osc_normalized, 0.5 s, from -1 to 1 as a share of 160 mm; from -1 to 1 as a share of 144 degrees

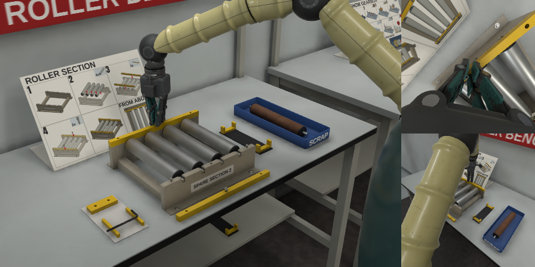R 899 -15 115, 0 0 -100, -95 -31 0, 9. Camera -59 959 783, 55 -69 -47, -78 -62 -1

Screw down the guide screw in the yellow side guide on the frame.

[-0.077, 0.018, -0.001, 0.000, 0.000, -0.391, 1.00]
